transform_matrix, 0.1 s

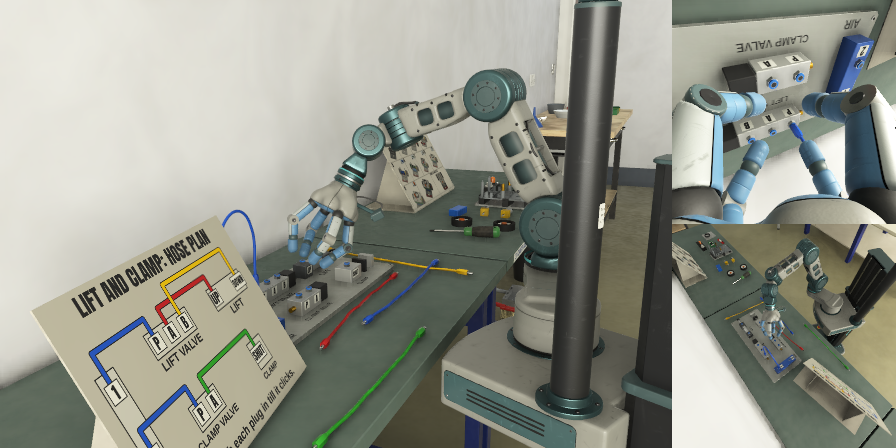R 546 143 119, 14 53 -84, 38 75 54, 56, tips 0 -38 157, 37 0 158, 0 37 158, -37 0 158. Base. Camera -464 916 521, 74 -62 -26, -65 -76 -3
matrix: -0.915 0.379 0.136 0.546 0.390 0.752 0.532 0.143 0.099 0.540 -0.836 0.119; gripper: 0.056; thumb: 0.000 -0.038 0.157; index: 0.037 0.000 0.158; middle: 0.000 0.037 0.158; ring: -0.037 0.000 0.158
base: 0.000 0.000 0.000

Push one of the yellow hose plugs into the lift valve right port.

matrix: -0.815 0.575 0.071 0.519 0.510 0.655 0.557 0.139 0.274 0.490 -0.827 0.125; thumb: 0.000 -0.038 0.158; index: 0.038 0.000 0.158
